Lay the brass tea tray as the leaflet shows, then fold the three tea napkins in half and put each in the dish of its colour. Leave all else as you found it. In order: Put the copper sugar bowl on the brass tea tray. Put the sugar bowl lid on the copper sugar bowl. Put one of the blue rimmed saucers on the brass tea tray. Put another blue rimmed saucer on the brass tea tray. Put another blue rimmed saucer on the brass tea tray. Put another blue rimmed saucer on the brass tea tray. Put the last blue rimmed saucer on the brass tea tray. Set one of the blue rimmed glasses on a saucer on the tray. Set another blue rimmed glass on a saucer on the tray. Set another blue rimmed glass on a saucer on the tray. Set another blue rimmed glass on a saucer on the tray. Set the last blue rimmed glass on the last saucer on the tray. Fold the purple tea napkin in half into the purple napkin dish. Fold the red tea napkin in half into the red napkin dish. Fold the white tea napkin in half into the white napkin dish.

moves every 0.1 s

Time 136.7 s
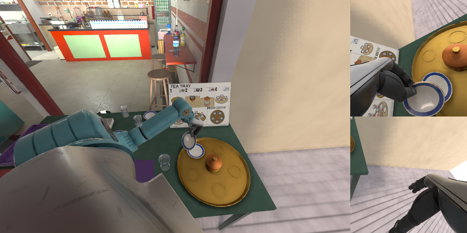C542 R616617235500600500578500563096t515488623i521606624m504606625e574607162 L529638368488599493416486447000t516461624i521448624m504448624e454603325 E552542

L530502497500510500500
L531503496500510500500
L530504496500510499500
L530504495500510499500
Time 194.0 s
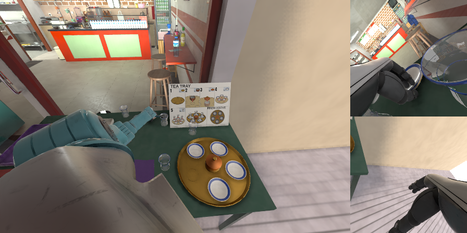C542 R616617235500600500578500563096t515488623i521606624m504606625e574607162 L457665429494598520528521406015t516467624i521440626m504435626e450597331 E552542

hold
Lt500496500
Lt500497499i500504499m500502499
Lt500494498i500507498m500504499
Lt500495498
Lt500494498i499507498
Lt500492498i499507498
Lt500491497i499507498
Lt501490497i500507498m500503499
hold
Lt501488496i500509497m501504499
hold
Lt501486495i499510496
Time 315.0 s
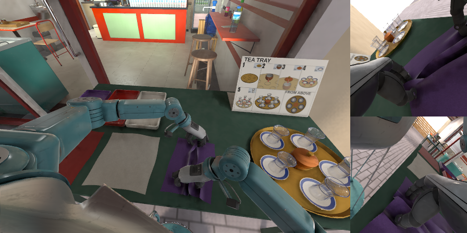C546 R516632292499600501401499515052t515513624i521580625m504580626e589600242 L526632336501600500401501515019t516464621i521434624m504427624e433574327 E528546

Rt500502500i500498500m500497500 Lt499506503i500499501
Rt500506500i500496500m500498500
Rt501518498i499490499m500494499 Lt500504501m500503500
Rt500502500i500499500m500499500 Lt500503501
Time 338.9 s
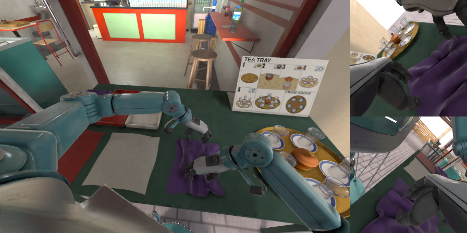C546 R527622296495600501401494509043t515520624i521576625m504579625e596595244 L526623335503600500400503509047t515484624i521422625m504422625e431570328 E528546

R524499512501500507500t500501500m500495500 L488501502499500495500t500497500i500502500m500500501
R527499515501500508500t500502500i500498500m500499500 L487501502499500495500t500499500i500501500
R526500520501500508500t500499500i500499500 L486501502499500494500t500498500i500502500m500501500
R522500525501500507500t500501500i500498500m500499500 L484501503499500494500t500490499i500507500m500505499
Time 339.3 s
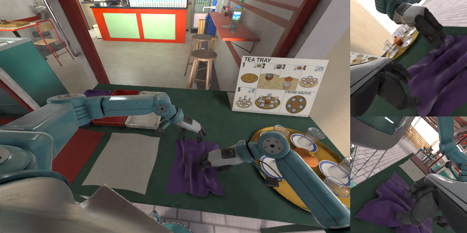C546 R537622303483599502402483509040t515520624i521574625m504577625e599594241 L520623336511599499401511509044t515482624i521424625m504422626e423570325 E528546

R515501530500500505500t500510499i500493499m500495500 L483502503499500493500t500497500i500503500
R510502533500500504500t500503500i500497500m500497500 L482502503499500493500t500494499i500504499m500503499
R507503535501500503500m500496500 L483502503499500493500t500502500i500501500m500500501
R507503535501500502500t500501500i500498500m500499500 L484503503499500494500t500499501i500503501m500504501
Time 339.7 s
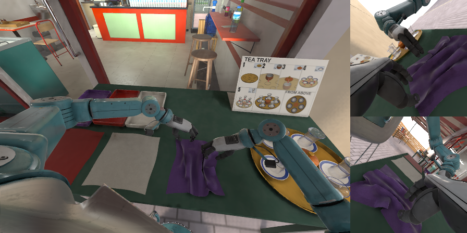C546 R541623317477597502403477508033t515524624i521571625m504573625e596590249 L514624337521598498403521509034t515477624i521429625m504426625e415569321 E528546

R506502533501500502500t500499500i500499500 L487507502500500495500i500502501
R506502532501500502500 L491510502500500496500t500496499i500503499m500502499
R505506527501500502500t500507499i500495499m500497500 L495511501t500499500i500501500m500502500
R504510521t500500501i500500501 L498511500m500501500
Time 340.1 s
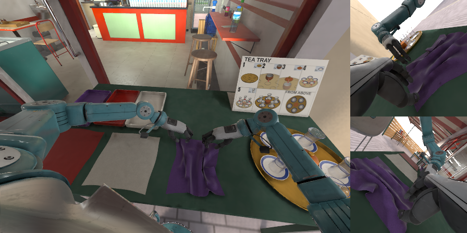C546 R543624329474596502404474508027t515527624i521567625m504571625e589585259 L511628337525597498404525509029t515475624i521431625m504430625e411570318 E528546

R503514512500501500500t500506499i500497499m500498500 L500510500
R501516505500501500500t500497501i500503501m500499501 L500508499
R501514501 L500506500
R500510500m500499500 L500505500
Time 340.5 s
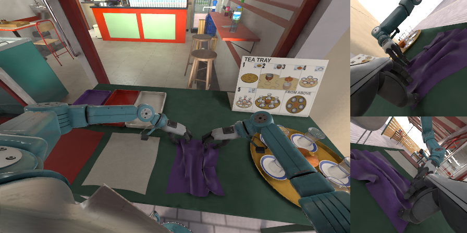C546 R543630331473596502404473509029t515526624i521569626m504570626e585584262 L511631337525597498404525509030t515476624i521431626m504430625e411572318 E528546

R500506500 L500504500
Rt500499500
R501503499 L499503500
R503503499t500498500 L497503500
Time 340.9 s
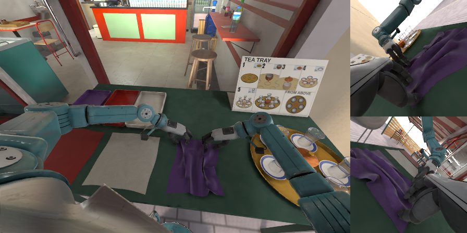C546 R544631331474596503404474509028t515526624i521570626m504569625e585584262 L510631337525597498404525509029t515475624i521431626m504430625e411572318 E528546

R505503499 L496503500
R505502499 L496503500
R506502499t499495501 L496502500t499504501
R506502499t499494501 L495502500t499506501
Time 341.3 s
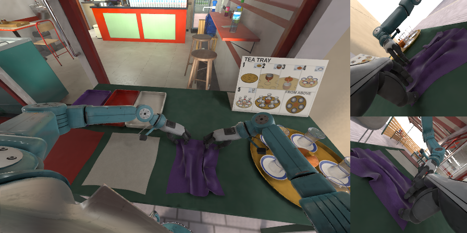C546 R545631331473596503404473508026t515528624i521570626m504569625e585584262 L509631337525597498404525509026t515472624i521431626m504430625e410572317 E528546

R506502500t499493501 L495502500t499507501
R506502500t499492501 L495502501t499508501
R506502499t499491501 L495502501
R506502499t499491501 L495502501t500509502
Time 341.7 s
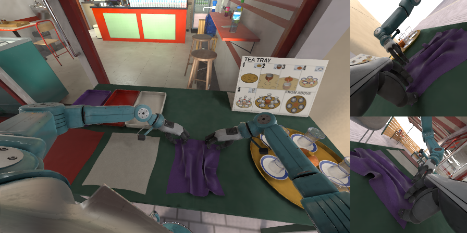C546 R547631331473596503404473508027t515527624i521570626m504569625e586583262 L507631337525597498404525509027t515473624i521431626m504430625e409571317 E528546

R506502499t499491501 L495502501
R506502499t500490501 L495502501t500510502
R506502499 L495503500t500510501
R507502499 L495503500
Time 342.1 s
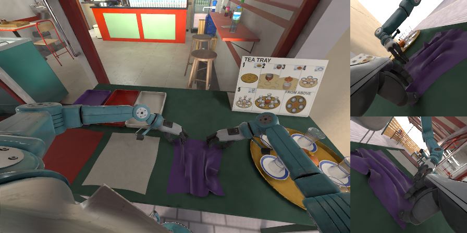C546 R549631331473596503404473508029t515525624i521570626m504569625e587583262 L506631338525597498404526508028t515474624i521431626m504430625e408571316 E528546

R506498499 L496499500t500510501
R504492500t500491502 L497493500t500510501
R502483500 L499484500
R500476500t500502500 L500477500t500499500
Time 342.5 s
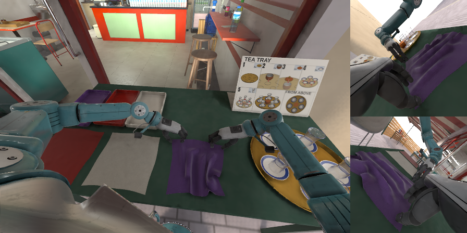C546 R550626331474596503404474509038t515516625i521570626m504569625e588583261 L505626337525597498404525508038t515483625i521431626m504430625e407569316 E528546

R500481500t500507499 L500482500t500494499
R500492500 L500492500t500493499
Rt500505499
hold
Rt500501500
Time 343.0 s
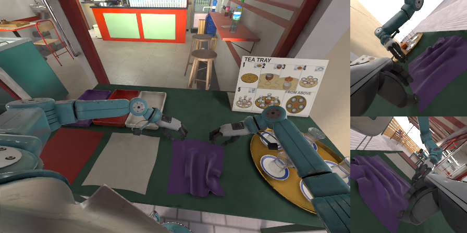C546 R550622331474596502404474509030t515524624i521570626m504569625e590582261 L505623337525597498404525509031t515476624i521431626m504430625e406567316 E528546

hold
R500500499
R499500496 L500500496500501500500
R497501490 L500500490500502500500e498496500
R495501484 L500500483500503500500
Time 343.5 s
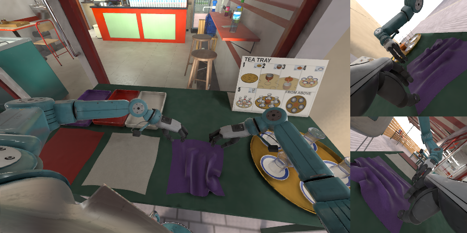C546 R549623328474596503404474509030t515524624i521570626m504569625e591583259 L505623335525597498404525510031t515476624i521431626m504430625e406566316 E528546

R495501481 L500500479500504500500
R494501478 L499501474500505500500
R493501475 L499501471500505500500
R492501471 L499500467499506500500
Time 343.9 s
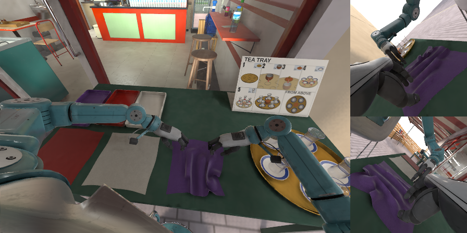C546 R547623318474597503404474509030t515524624i521570626m504569625e595589251 L505623324525597496405525517031t515476624i521431626m504430625e404566315 E528546

R491501468e513512474 L500500465499506500500
R491501467 L500501465500507500500
R491500467 L499501465500507500500
R491500468 L499500465500507500500
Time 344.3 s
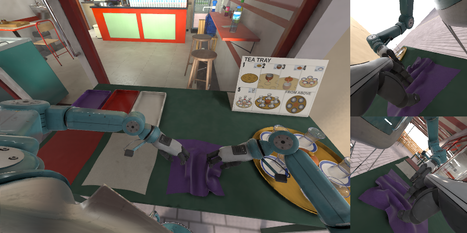C546 R543623305474597503404474509030t515524624i521570626m504569625e600594240 L505623309524597494407525526031t515476624i521431626m504430625e402566313 E528546

R492500468 L499500465500506500500
R492501469 L500500465499506500500
R492501470 L500501467499506500500
R493506476 L500505473500505500500
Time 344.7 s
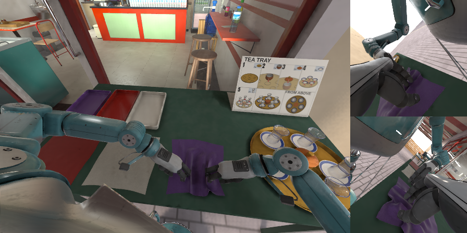C546 R540624292474596503404474509030t515524624i521570626m504569625e603597230 L505624295524597491409525534031t515476624i521431626m504430625e402568312 E528546

R496512484 L501510479500504500500
R498515491 L501515488
R499515496 L500516496500501500500
R499512500 L500514499
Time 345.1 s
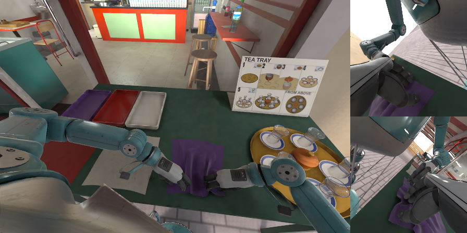C546 R539629288474596502404474509030t515524624i521570626m504569625e603599225 L505629291523597491410525536031t515476624i521431626m504430625e404572312 E528546

R499510500 L499510500
R500506500
L499503501
R501503499
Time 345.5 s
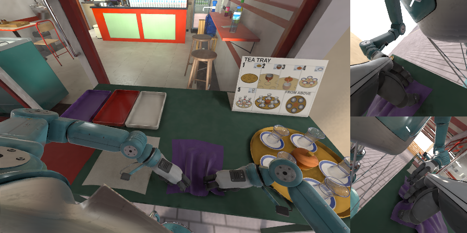C546 R539631289474596503404474509029t515525624i521570626m504569625e602600224 L505631291523597491410525536030t515475624i521431626m504430625e404573311 E528546

R503503497 L499503501
R505503496 L498503501
R505503495t502498501
R506502494t503496501 L498503500
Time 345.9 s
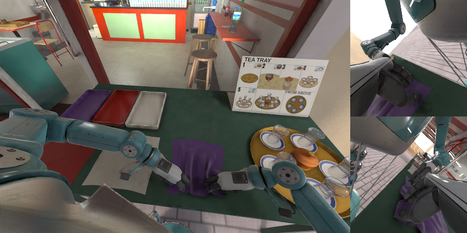C546 R541631287474596503404473509025t513529623i521570626m504569625e603599223 L505631291523597491410525536028t515473624i521431626m504430625e404572311 E528546

R506502494t503494501 L497502500t500503501
R506502495t503493501 L497502500t500504501
R507502495t503492501 L497502501t501505502
R507502494t503491502 L497502501t501506502
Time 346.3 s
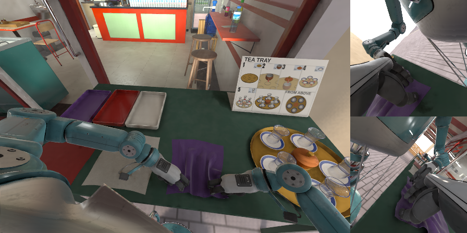C546 R543631285473596503404473508026t515528623i521570626m504569625e605599221 L504631291524597491410525536026t515471624i521431626m504430625e403572311 E528546

R507502494t503491502 L497502501t501508502
R507502495t503490502 L496502500t501509501
R507502495t503490502 L496502500t501510501
R507502494t503489502 L496503501t501511501
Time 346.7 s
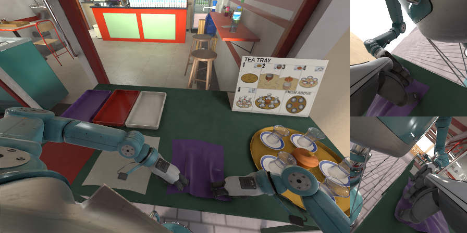C546 R545631284473596503404473508028t515527624i521570626m504569625e606598218 L503631291524597491410526536027t515473624i521431626m504430625e402571311 E528546

R507502494 L496502501
R505498496t503489501 L497498501t501511501
R503493498 L498492500
R502484500 L499484500t500508501
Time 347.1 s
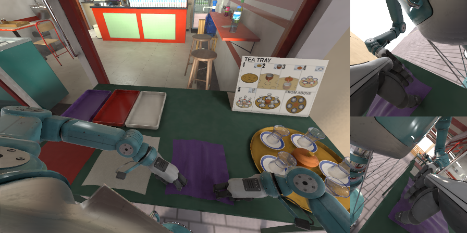C546 R547629282474596502404474509037t518517625i521570626m504569625e607597217 L502629291523597491410525536036t516482625i521431626m504430625e401570310 E528546

R501476501t499502500 L500477500t500499500
R500481500t497507499 L500481500t499494500
Rt497508499 Lt499493499
hold
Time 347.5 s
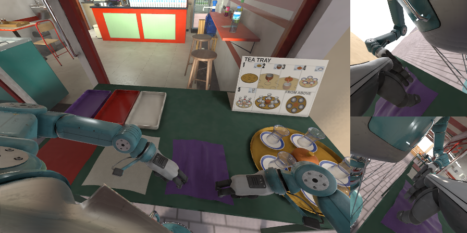C546 R547623282474596502404474509032t515523625i521570626m504569625e609596218 L502623291523597491410525536032t515478625i521431626m504430625e400567311 E528546

hold
R499500502500500499500t500499500i500502500m500503500 L504500506500499501500i500499500m500499500
R497499503500500497500t500498500i500503500 L508500512500498502500t500502500i500497500m500497500e508501507
R496499504500500495500t500494500i500506500m500506500 L511499518501497503500
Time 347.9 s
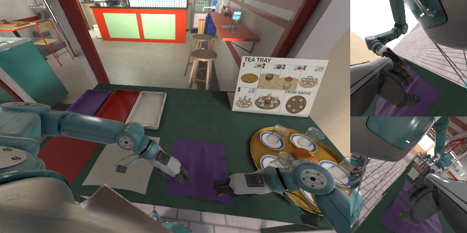C546 R546623283476597502403476509034t515522624i521572626m504571625e609596220 L504623294522597491409523535033t515477624i521429626m504429625e402568312 E528546

R496499505499500494500t500498500i500502500m500502500 L512499521501496503500
R494499506499500494500t500493500i500506500m500506500 L515498526501494504500t500503500i500497500m500497500
R490500506499500493500t500498500i500501500m500502500 L516498530502494505500i500498500m500498500
R484501507500500493500t500494500i500506500m500506500 L518498532502494505500t500505500i500496500m500496500
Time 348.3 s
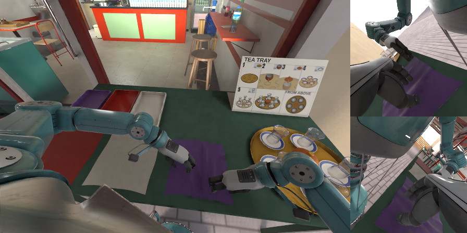C546 R543623285486599501401486509044t515517624i521576626m504576625e607595225 L510622306516599495406517528039t515480624i521426626m504426626e408569316 E528546

R479503508500500494500 L519499532502493505500t500502500i500499500m500499500
R476504509500500495500 L519499533502493505500t501506500i500495500m500495500
R475505509499500495500 L520499533502493505500t501502500i500499500m500499500
R475504508499500495500 L521501531502493505500t500505500i500495500m500496500
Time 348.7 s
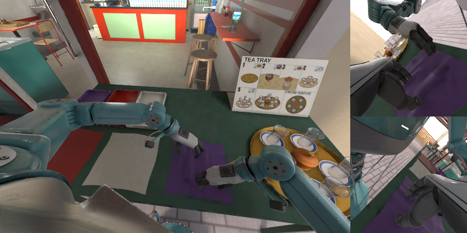C546 R533624289494600500401494509051t515514624i521580626m504580625e602596233 L517622320509600498402509519047t515484624i521423626m504422626e417572321 E528546

R477504507500500495500 L522505529502494505500
R480506506500500496500 L524507527501495505500
R484509506500500497500 L524509525501495505500t500501500e532502510
R489511504500500498500 L521511521501495505500
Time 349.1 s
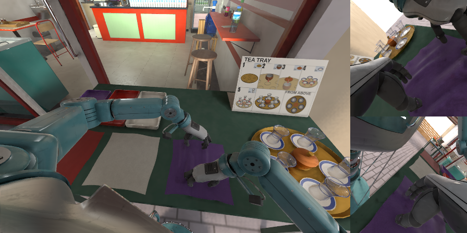C546 R526627291499600500400499509051t515514624i521580626m504580625e595597240 L527625331502600499401502511052t515487624i521420626m504420626e430574326 E528546

R495513501 L517512517501496503500
R498512499 L510515510501498502500
R500510499 L504516504
R500507500 L501514501
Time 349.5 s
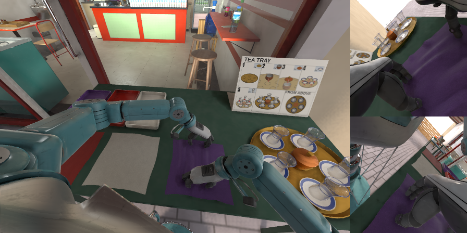C546 R525632291500600500400500509051t515514624i521580626m504580625e594599239 L530631334499600500400499509052t515487624i521419626m504420626e437576327 E528546

R500506500 L500509500
L500505500
Lm500499500
Lm500498500
Rt501502500i500498500m500498500 Lt500497500i500501500m500501500
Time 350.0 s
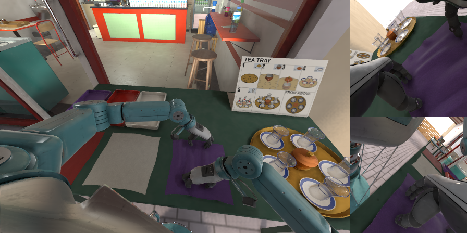C546 R525632292499600501400499509052t515513624i521580626m504580625e594599239 L531632335500600500400500509051t515487624i521421626m504421625e437576326 E528546

Rt501506500i500497500m500499500 Lt500495500i500503500
Rt501511499i500494499m500497500 Lt500498500i500501500
Rt501516498i500491499m500497499 Lt500495500i500504500m500502500
Rt501519497i500489498m500496499 Lt501489498i500509499m500504499
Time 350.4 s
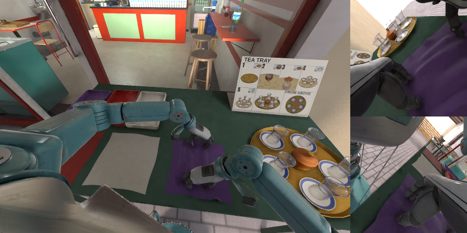C546 R525632292500600501400500509041t515520624i521575625m504577625e594599239 L531632335500600500400500509046t515483625i521422626m504422625e437577326 E528546

Rt502527494i499484497m500492498 Lt501480496i499514498m500507499
Rt501516496i500487498m500493499 Lt502478495i499517497m500508499
Rt500505499i500492499m500495500 Lt501488498i499513498
Rt499496503m500497501 Lt500498500i500506499m500504500
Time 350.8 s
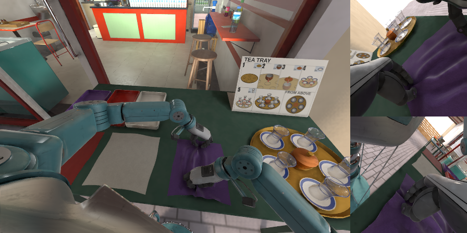C546 R525633291499600500400499509013t516539620i521564623m504570624e594599239 L531633335500600500400500509015t517463621i520437623m504429624e437577326 E528546

Rt499494503i500500501 Lt499504501
Rt499490503i500504501m500501501 Lt499509502i501495501m500500501
Rt500487502i500508502m500503501 Lt499513503i501491502m500498501
Rt500486502i500509501m500504501 Lt499513503i500491502m500497501
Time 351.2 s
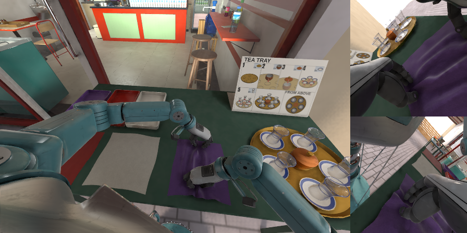C546 R525633292499600501400499509024t515530623i521567624m504571625e594599239 L531633335500600501400500509027t515473623i521433624m504429624e437577326 E528546

Rt500486502i500509501m500504501 Li500493501m500497501
Rt500487501i500509501 Lt500506501i500493501m500497501
Rt500488501m500503501 Lt500505500i500493501m500497501
Rt500488501i500505501 Lt500506500i500493501m500497501
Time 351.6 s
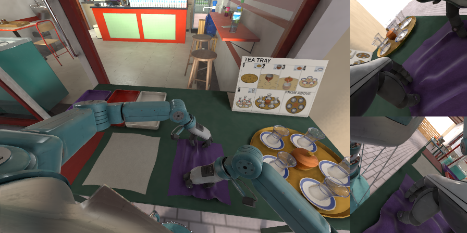C546 R525632292500600501400500509037t515521624i521574625m504573625e594599239 L530632335499600500400499509035t515478624i521429625m504428625e437576327 E528546

Lm500496501
Rt500492501 Li500493501
Rt500503500i500498500m500499500 Lt500496500i500500501m500500501
Rt501516497i500490498m500495498 Lt501485498i500507499m500504499
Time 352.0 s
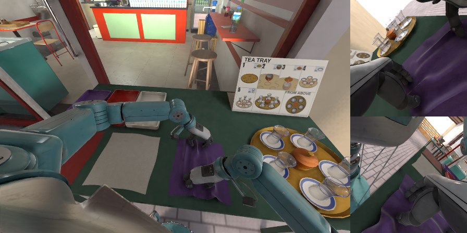C546 R525632292500600501400500509041t515518625i521574626m504574625e594599239 L530632335500600500400500509037t515480624i521429625m504428625e437576326 E528546

Rt502528493i500483496m500491497 Lt502475494i500513497m500507498
Rt503532490i500480494m500490497 Lt502475493i500515496m500509498
Rt502520494i500487497m500492499 Lt501489497i500510498m500505499
Rt500503500i500496500m500496500 Lt500501501i500502500m500503500
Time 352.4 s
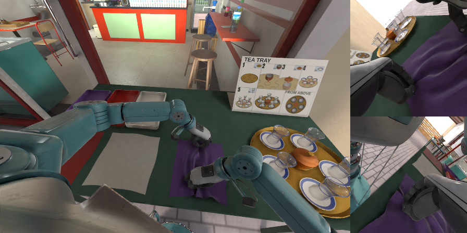C546 R525633291500600500400500509001t517545618i521558622m504563623e594599239 L530633335499600500400499509004t517457619i521442622m504434623e437577326 E528546

Rt499495503i500501502m500499501 Lt499508504i500497502m500502501
Rt499494503i500502501m500500501 Lm500501501
Rt499489504i500506502m500503502 Lt499509503i500495502m500499501
Rt499486504i500509502m500505502 Lt499511502i500492501m500497501
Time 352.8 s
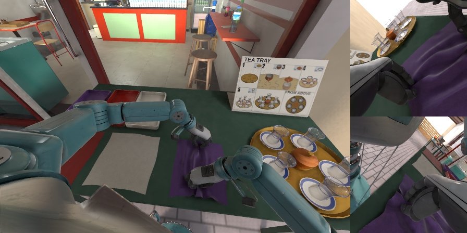C546 R525633291500600500400500509010t516537622i521560623m504563624e594599239 L530633335499600500400499509014t516466623i521439624m504434624e437577326 E528546

Rt499486503i500510502m500506502 Lt499511502i500491502m500496501
Rt499487502i500510502m500506501 Li500491501
Rt499488502i500508502m500506501 Lt500506501i500492502
Rt499489501i500507501 Lt500505501i500491502m500497502
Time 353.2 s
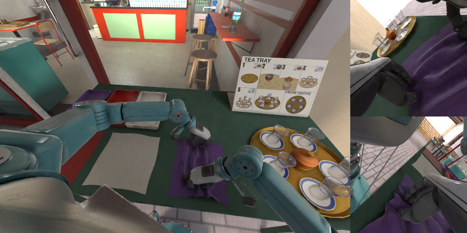C546 R525632292500600500400500509026t515527624i521567625m504569625e594599239 L530633335499600500400499509025t515473624i521434624m504432624e437576327 E528546

Rt499490501 Lt500506501m500497502
Rt500501500i500501500m500501500 Lt500499500i500497501m500499501
Rt501511498i500494499m500497499 Lt501492499i500502500m500501500
Rt502522495i500486497m500493498 Lt501486497i500505499m500502499
